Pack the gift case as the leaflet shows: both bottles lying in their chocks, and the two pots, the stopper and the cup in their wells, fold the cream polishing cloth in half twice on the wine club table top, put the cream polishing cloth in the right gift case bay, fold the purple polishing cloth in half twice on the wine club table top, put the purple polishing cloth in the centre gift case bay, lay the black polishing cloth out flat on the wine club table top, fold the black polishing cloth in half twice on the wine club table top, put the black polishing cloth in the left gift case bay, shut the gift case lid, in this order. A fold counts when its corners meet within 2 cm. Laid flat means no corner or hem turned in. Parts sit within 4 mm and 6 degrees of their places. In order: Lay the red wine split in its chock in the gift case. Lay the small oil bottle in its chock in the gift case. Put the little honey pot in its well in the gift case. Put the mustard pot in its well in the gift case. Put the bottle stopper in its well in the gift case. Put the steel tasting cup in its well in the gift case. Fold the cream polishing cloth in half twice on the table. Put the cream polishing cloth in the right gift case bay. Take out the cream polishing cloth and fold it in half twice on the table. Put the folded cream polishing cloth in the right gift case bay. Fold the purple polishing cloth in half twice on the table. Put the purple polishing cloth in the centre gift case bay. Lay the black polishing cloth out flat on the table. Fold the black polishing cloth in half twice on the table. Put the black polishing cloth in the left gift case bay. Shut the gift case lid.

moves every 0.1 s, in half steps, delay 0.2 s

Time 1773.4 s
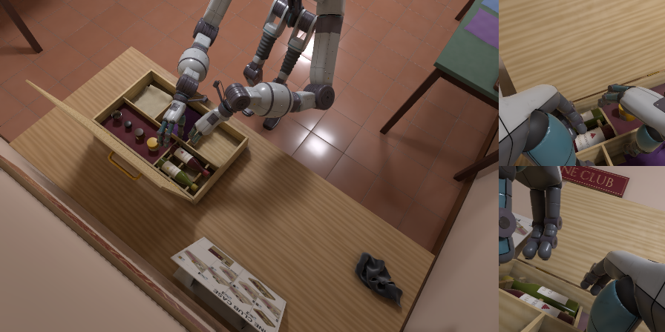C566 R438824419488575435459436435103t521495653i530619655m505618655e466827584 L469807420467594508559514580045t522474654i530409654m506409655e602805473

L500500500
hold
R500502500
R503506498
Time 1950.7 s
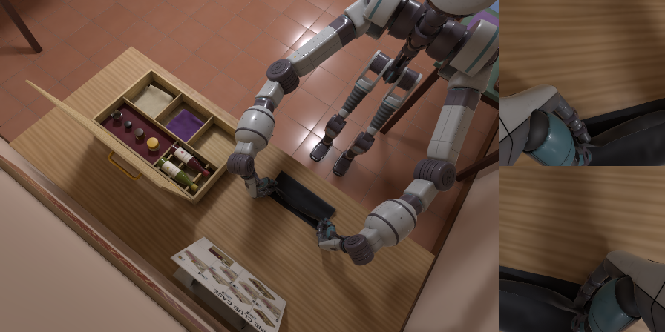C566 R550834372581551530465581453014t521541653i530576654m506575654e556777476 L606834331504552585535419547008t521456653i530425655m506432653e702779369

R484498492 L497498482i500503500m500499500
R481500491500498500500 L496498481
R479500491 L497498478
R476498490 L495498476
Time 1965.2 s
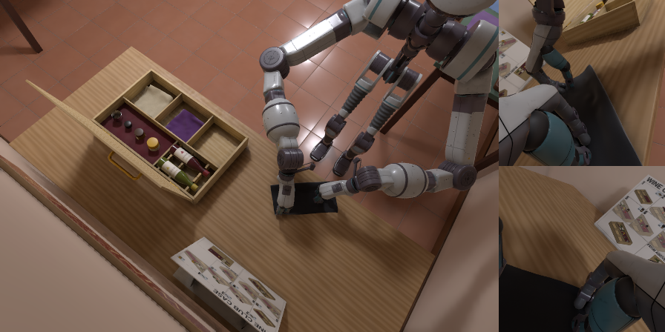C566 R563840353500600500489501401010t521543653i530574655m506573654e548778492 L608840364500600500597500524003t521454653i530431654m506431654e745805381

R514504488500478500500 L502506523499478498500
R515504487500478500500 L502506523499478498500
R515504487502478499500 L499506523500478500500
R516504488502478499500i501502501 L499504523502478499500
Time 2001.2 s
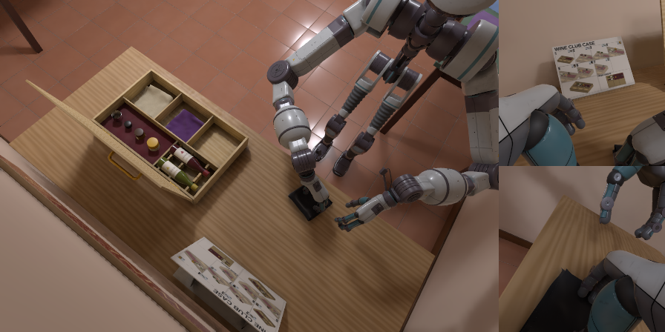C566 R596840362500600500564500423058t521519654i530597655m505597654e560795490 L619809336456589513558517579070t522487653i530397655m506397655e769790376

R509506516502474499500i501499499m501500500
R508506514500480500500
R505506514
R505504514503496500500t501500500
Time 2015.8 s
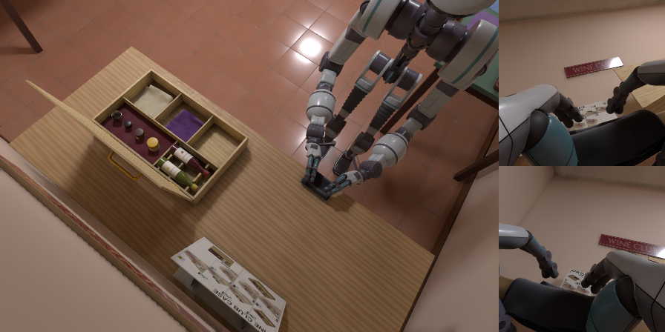C566 R599848390486543411472412462104t521496654i529621655m505621655e639845558 L618847375419543461528588538102t521502654i530381655m506380654e753847481

R505492507t500501500i500499500m500497500 L505492504t500498499i500503499m500505500
R506494508t500500499i500496499m500495500 L507494507t500501499m500505500
R507496510t500504499i500493499 L507494510t500498499i500505500m500505500
R507496510t500506499i500492499m500495500 L507494510t500495500i500506500m500505500
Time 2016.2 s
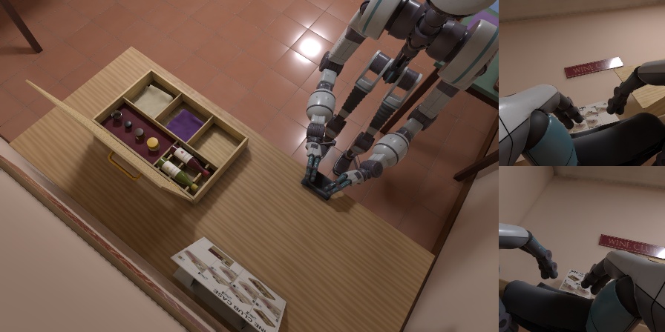C566 R599847390486543411472412462100t521498654i529618655m505618655e639845558 L618846376419543461528588538095t521499653i530384654m506384654e754846480

R507496510t500503500i500497500m500495500 L507496510i500505501m500501500
R507496510t500505500i500496500m500495500 L506498508t500499500i500501500m500501500
R507496510t500505500i500496500m500495500 L507498510t500497500i500503500m500503500
R507496510m500496500 L509496509t500496500i500502500m500502500
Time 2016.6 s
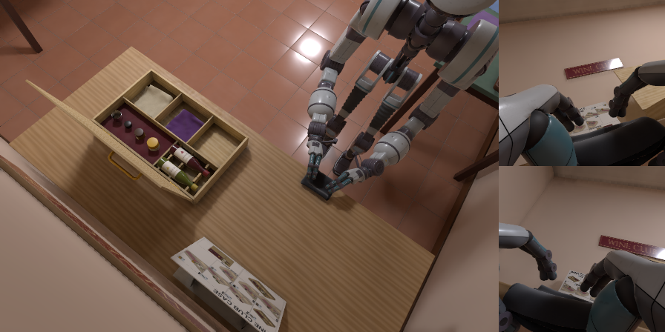C566 R600846392486543411472412462088t521503653i529611655m505612655e641845560 L619845378419543461528588538085t521495653i530390655m506389654e756846481

R506498508t500504500i501496500m500495500 L509496509t501485500i500509500m500505500
R506498508t500501500i501499500m500499500 L509498509t500498500i500502500m500502500
R506498508t501510500i500493500m500497499 L507498510t500498500i500504500m500505500
R507496510t500501500i500498500m500498500 L507498510t499501500i500502500m500505500
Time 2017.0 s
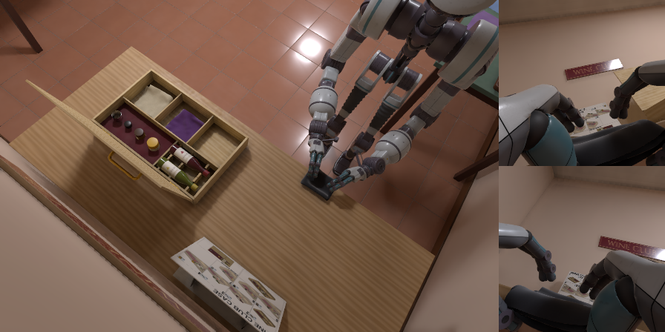C566 R602845394486543411472412462077t521508653i530606654m506606655e642845562 L621844379419543461528588538073t522487653i529395655m506392654e758846483

R506494508t500504500i500496500m500495500 L507496510t500497500i500504500
R506494508i500499500m500499500 L507496510t500499500i500501500m500501500
R506494508t500510500i500493500m500498500 L506494508t501490500i500506500m500503500
R507494507t500501500i500499500 L505494507t500500499i500501500m500501500
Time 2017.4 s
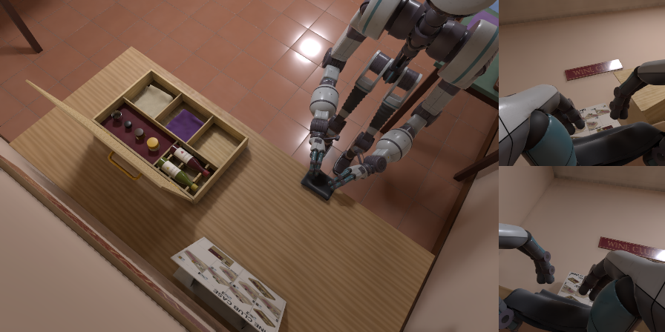C566 R603844396486543411472412462070t522512653i530602655m506603654e644844564 L623844381419543461528588538069t521486653i529398655m506397655e759845485

R507494507t500502500i500497500m500495500 L505494507t500497500i500504500m499505500
R505494507t500502500i500498500m500495500 L506494508t499499500i500503500m499505500
R505494507t500504500i500496500m500495500 L506494508t500496500i500505500m500505500
R503492505t500504500i500496500m500495500 L503492508t500496500m500505500
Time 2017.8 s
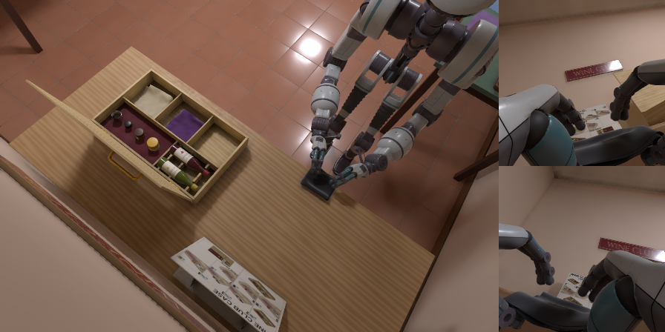C566 R605843397486543411472412462063t521516653i530599655m506600654e645844565 L624843383419543461528588538063t522483653i529401655m506400655e761845486

R503494505t500504500i500496500m500495500 L501492504t500493499i500505499m500503499
R501494504t500504500i500497500m500496500 L502494503t501482497i500512498m500506498
R503494505t500503500m500499500 L502494503t500500501i500502500m500502500
R502494503t501514498i500491499m500496499 L502494503t500501501i500501501m500503501
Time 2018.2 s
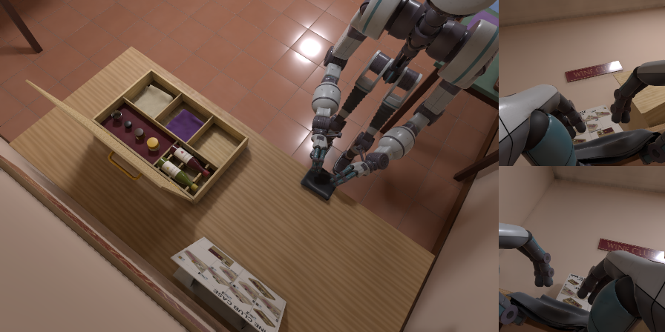C566 R605842399486543411472412462052t522521653i530594655m506594654e646844567 L624841384419543461528588538051t522477653i529407654m506406654e763844486

R502494503t500501500i500498500m500498500 L502494503t500499501i500501501m500501501
R501496502t500502500i500497500m500496500 L501496502t501485497i500510498m500504499
R501498502t500502500i500498500m500498500 L501496502t500499500i501502500m500502500
R501498502t500499500i500500501m500500501 L501496502t499501500i501500500m500501500
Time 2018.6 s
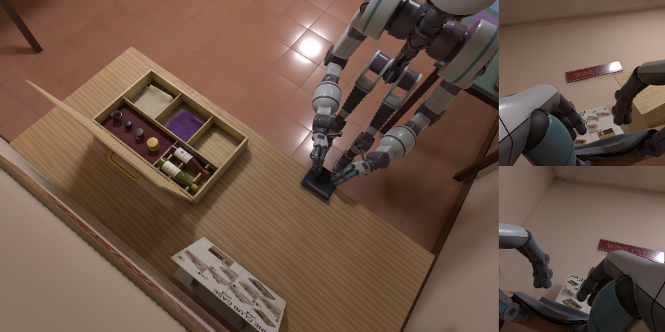C566 R606840399486543411472412462041t522528653i530588654m506591654e646843567 L625840385419543461528588538042t522472653i529412655m506409654e764844486

R501496502t500502500i500499500m500498500 Lt499500500i500501500m500501500
R501498502t500509499i500494499m500496500 L501498502t500502500i500499500m500501500
Rt499499501i500499500m500499500 Lm500500501
Rt500502500i500497500m500499500 Lt500503501m500502501
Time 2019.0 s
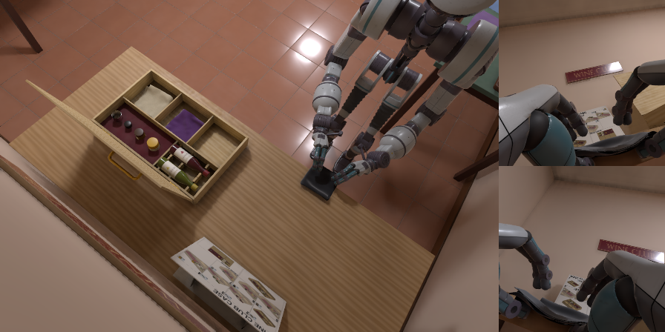C566 R606840400486543411472412462040t522528653i530588655m506589655e647843568 L625839385419543461528588538035t521468652i530415654m506411654e764844486

Rt499497500i500502500 Lm500501500
Rt500499500i500501500m500499500
Lt500494499i500503500m500502499
Lt500499500i500499500m500501500
Lt500496499i500502500m500502500
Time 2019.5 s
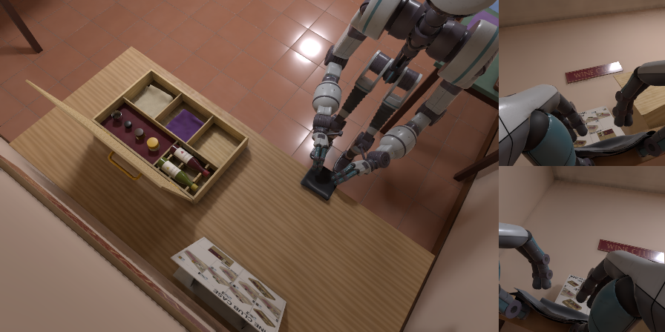C566 R606840400486543411472412462036t521530653i530586654m506587654e647843568 L625839385419543461528588538038t521471653i530413654m506412654e765844486

Lt500503500i500499500m500500501
hold
Lt500503501
hold
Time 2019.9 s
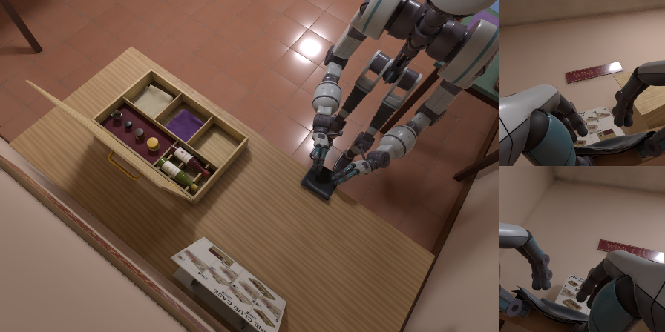C566 R606840400486543411472412462037t521529653i530586655m506587654e647843568 L625839385419543461528588538034t522468652i530415654m506414655e765844486

Rt500501500 Lt500499500i500501500m500502499
R501500502t500504500i500497500m500499500 Lt500497500m500503499
R501500502499500498500t500502500i500498500m500498500 Lt500499500i500499501m500501500
R501500502i500499500m500499500 L500502500500498503500t500497500i500502500m500502500
R503500500t500505499i500497499m500498499 Li500501500m500501500
R504502502t500501500i500498500m500498500 L500504503500500500500t500501500i500501500m500501500
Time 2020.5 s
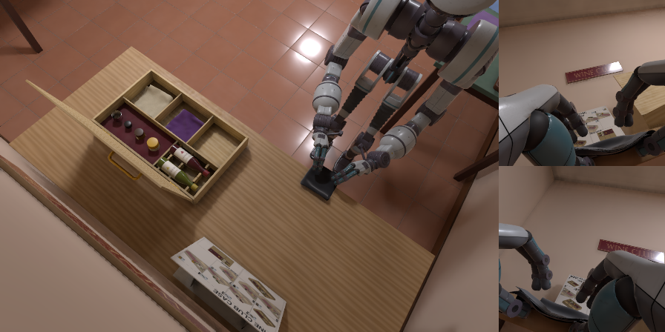C566 R606840400486543411472412462033t521532653i530584655m506586654e647843568 L625839385419543461528588538034t522469653i530414654m506415654e765844486

Rt500504500i500496500m500496500 L501502502t500498500i500503500m500503500
R503502500 L503504500t500496500i500504500m500505500
R503502500t500503500i500496500m500496500 L503504500i500505500m500505500e492500513
R501504502t500504500i500496500m500496500 L502504503t500496500i500505500m500504500e490500514
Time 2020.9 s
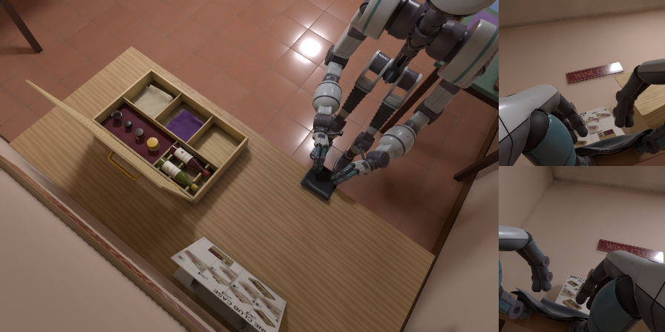C566 R607840400486543411471412462028t521534653i530582654m506583654e647843568 L625840385418542460527589538032t522468653i530416655m506417655e763844488

R501504502t500502500i500498500m500499500 L501504504t500496500i500505500m500505500e495500511
R501502502t500499500i500501500 Li500505500e499500506
R501502502t500501500i500498500m500498500 L501504502t500496500i500505500m500504500
R501502502t500504500i500496500m500496500 L501504502t499496500
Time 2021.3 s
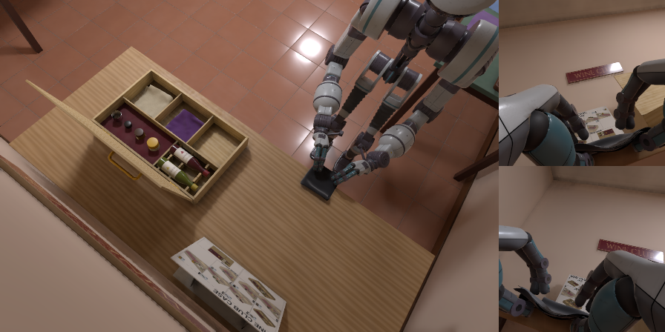C566 R607841400486543411471412462020t522538653i530577654m506579654e648843569 L626841386418542460527589538020t522463653i530422655m506423655e762844490

R501504502t500504500 L501504502t499496500i500504500m500504500
R501504502t500504500i500495500m500495500 L501502502t500496500
R501504502t500504500i500495500m500495500 L503502500t500497499i500503499m500502499
R502504503 L503504500t501493498i500506498m500503499
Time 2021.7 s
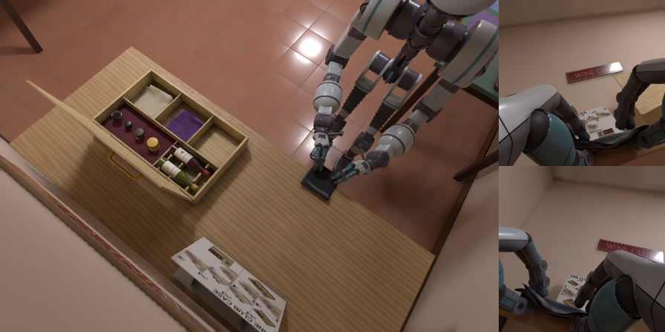C566 R607841401486543411471412462015t522540653i530575654m506576654e648843569 L626841386418542460527588538011t521458653i530427655m506427655e761844491

R501504502t500504500i500495500m500495500 Lt501489496i500508497m500504498
Rt499504500i500495500m500495500 L501502502t501490497
Rt499504500i500495500m500495500
R500500500t500504500i500494500m500495500
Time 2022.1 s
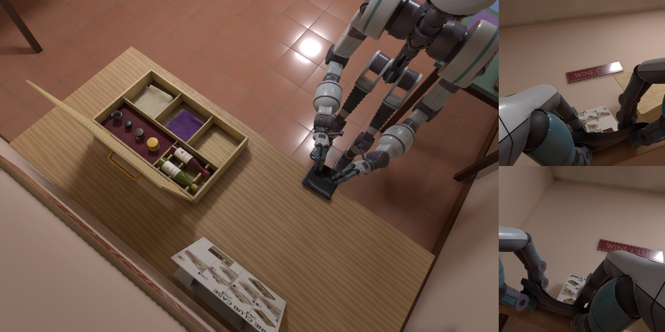C566 R608842401486543411471412462006t522544653i530570655m506571654e648843570 L626842386418542460527588538002t522453652i530432653m506430654e761844492

Rt500506500i500494500m500494500
Ri500494499m500494500
R501502502t500505499m500498499
Rt501512496i500491497m500495497
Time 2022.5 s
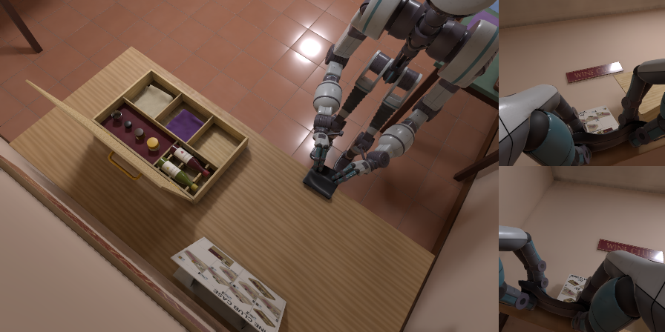C566 R608842401486543411471412462001t521545654i530566656m506566655e648843569 L626842387418542460527588538000t522452652i530432653m506431653e761844492

Rt501517495i499488496m501494497
Rt501519494i499487495m501493497
hold
L500502500
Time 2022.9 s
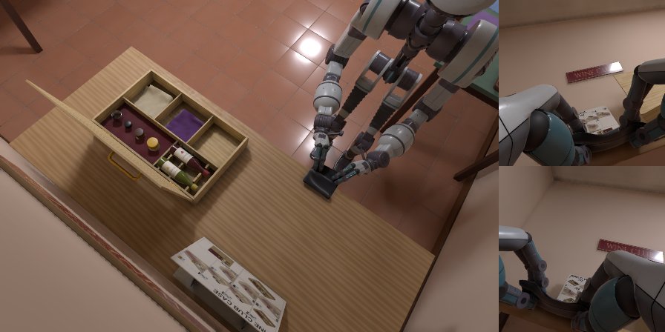C566 R608842401486543411471412462000t521545655i530565656m506565656e648843570 L626842387418542460527588538000t522452652i530432653m506431653e761844492

hold
hold
hold
R499494498502500499500 L499496498502500499500
R499490498503500498500 L499490498503500498500
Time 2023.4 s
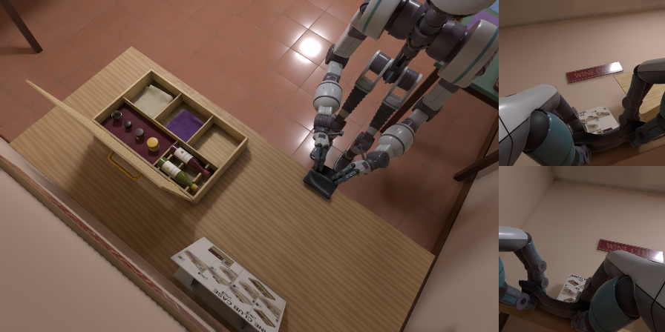C566 R608842401486543411471412462000t521545655i530565656m506566656e648843570 L626842387418542460527589538000t522452652i530432653m506431653e761844493

R498484497507498495500 L498484497507500495500
R499482496508498494500 L499482498508500494500
R498478494508500494500 L499482498508500494500
R498480497508500494500m500493497 L499482498508500494500
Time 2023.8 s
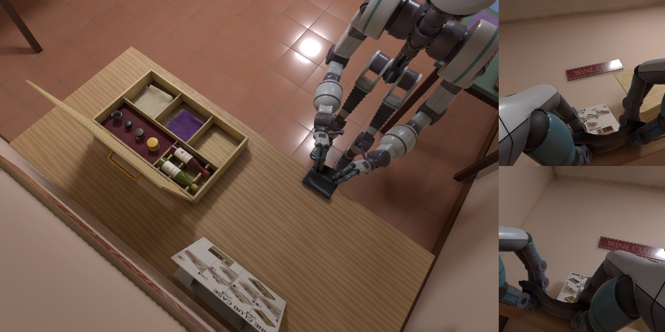C566 R607840401488546412470414459000t521545655i530565656m506565656e649843569 L626840386419545462529587540000t522452652i530432653m506431653e766843487

R496478498507500495500 L498480497508502494500
R495480496508500494500 L498478497508502494500
R495480493510500493500 L495476493508500494500
R494478492511500492500 L497474492511500492500
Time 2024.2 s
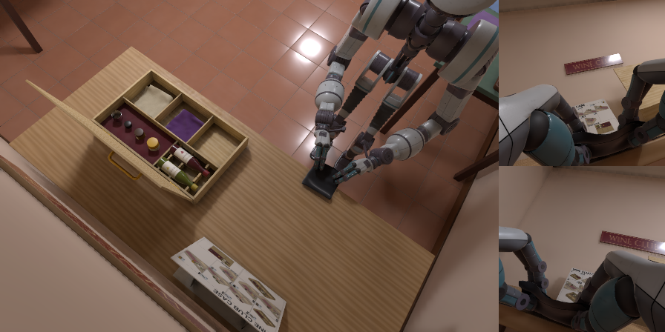C566 R607836400490551414466417455000t521545655i530565656m506565656e651843567 L626837386421551465533583545000t522452652i530432653m506431653e776841471

R491474491513500491500 L493472490513500491500
R490474490515500490500 L493474490514500488500e531456368
R494472487516500488500 L491476491515502487500e521454375
R492472489516500488500e503508456 L495474489515502487500e512454386
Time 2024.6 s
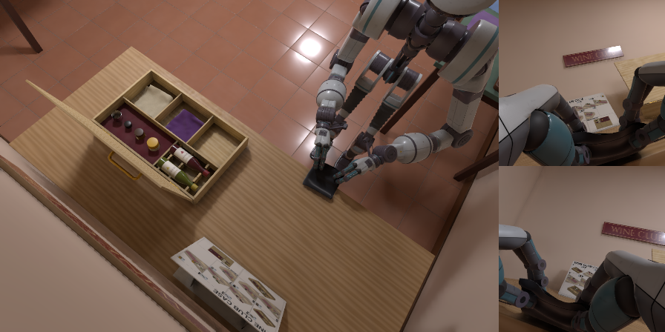C566 R606832399493558419462424448000t521545655i530565656m505565656e654845562 L625832384424558469537577552000t522452652i530432653m506431653e784835450

R492468489516500488500e489508456 L494472487516500488500e503458400
R490470490516500488500e478508459 L494472487516500488500
R492468489516500488500e465508458 L492470489518500487500
R491472487518500487500e447506459 L491470487517502486500
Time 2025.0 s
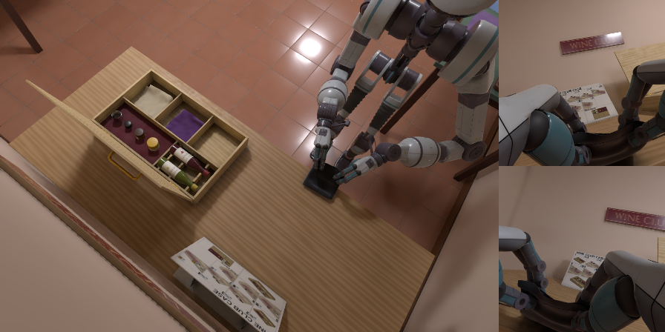C566 R604826397499568426456434440000t521545655i530565656m505565656e655846554 L624827382430567476543567560000t522452652i530432653m506431653e787827428

R490472485518500487500e431504458 L490470485517502486500
R486470483518500487500e420500456 L490468485518500487500
R487470485518500487500e413496454 L487470485518500487500
R487468485518500487500e406492454 L487468485517500486500
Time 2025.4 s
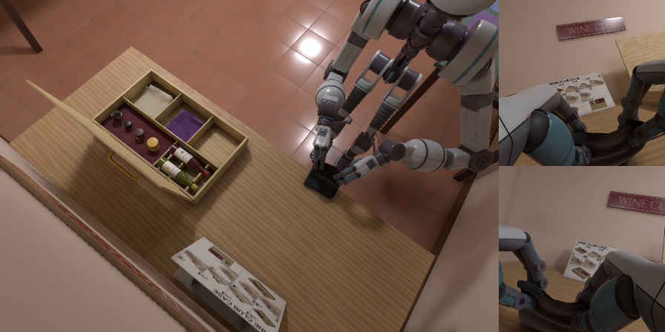C566 R603821394505576435450446433000t521545655i530565656m505565656e645848545 L622821380436575485549555567000t522452652i530432653m506431653e784819411

R488470484518500487500e402486452 L487470482518500484500
R488468484518498487500e404480451 L488470484518502487500
R487468485518498487500e423480444 L488470486518502487500
R486468488516500488500e446484438 L490468490516500488500
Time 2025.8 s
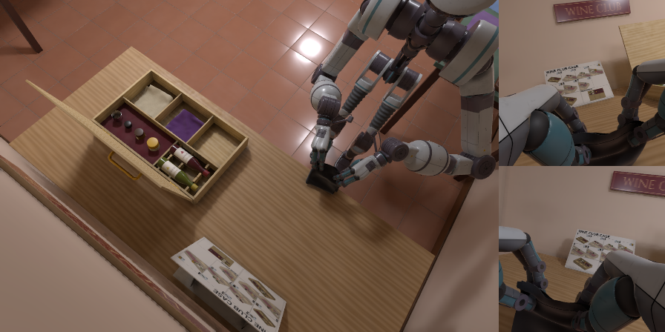C566 R601815391512583445446459427000t521545655i530565656m505565656e627846536 L620815377444583495554541574000t522452652i530432653m506431653e778813399

R488468486515500490500e457484435 L492464489514500488500
R491466487515500490500e441476444 L492464486514500488500
R492462486515500490500e425466450 L490464485515500490500
R491464487515500490500e436468447 L488468486515500490500
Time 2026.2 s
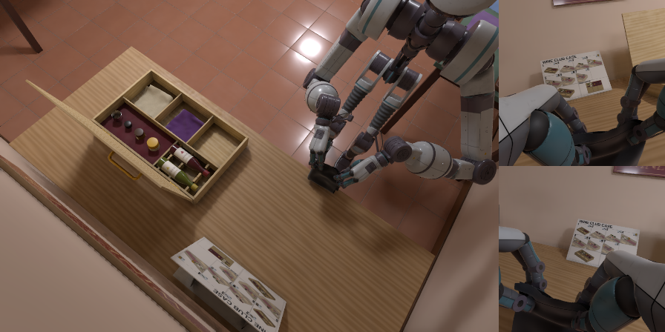C566 R598809389519587454443472423000t521545655i530565656m505565656e614843524 L618809375451587504557529577000t522452652i530432653m506431653e771807389

R491466487515498490500 L491466487515500490500
R491464487515498490500 L492464486513500491500
R492464489511500492500 L494464487511500492500
R494466492510500493500 L493466493510502493500
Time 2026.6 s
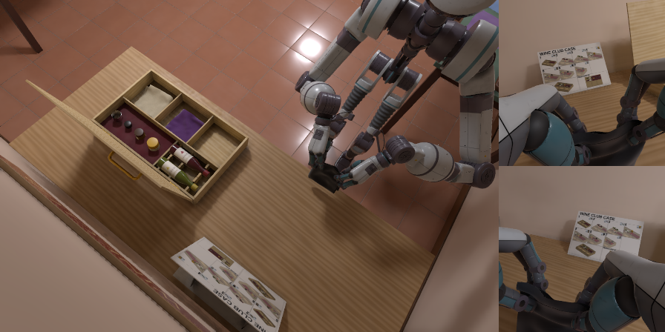C566 R597802387526589463442484420000t521545655i530565656m505565656e602837513 L616802373457589514558516580000t522452652i530432653m506431653e764802382

R495468493508500494500 L493466497507502493500
R495464493507500495500 L495466496505500494500
R495466493507500495500e462470471 L495466493507500495500
R495466493507500495500e444462481 L497468492507500495500
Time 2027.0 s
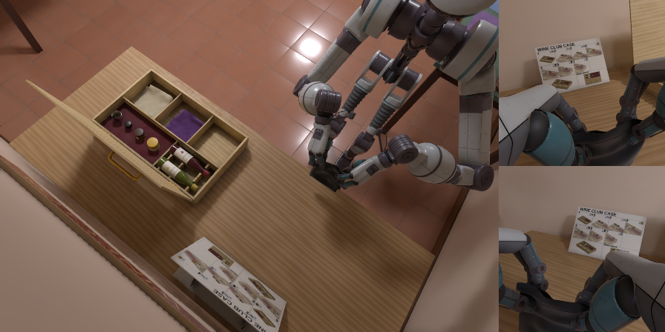C566 R596795385530590469441492420000t521545655i530565656m505565656e598832503 L615795372462590520560508580000t522452652i530432653m506431653e758798378

R494466495508500497500e451464479 L498466494507500495500
R493468497507500495500e473474472 L498468497507500495500
R499474498 L499472496
R500482497503500498500 L499482496503500498500
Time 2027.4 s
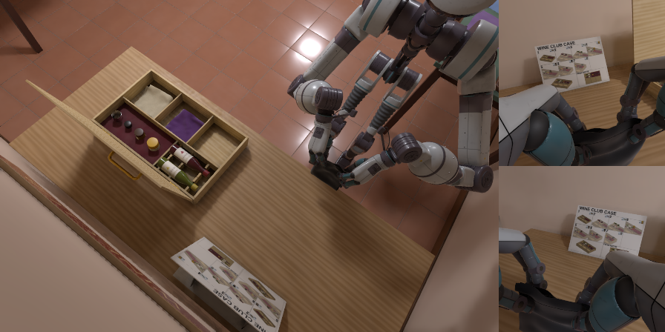C566 R595788384533591474441498419000t521545655i530565656m505565656e589826498 L614789371464590524560502580000t522452652i530432653m506431653e754794374

L500490497
R499496498
hold
hold
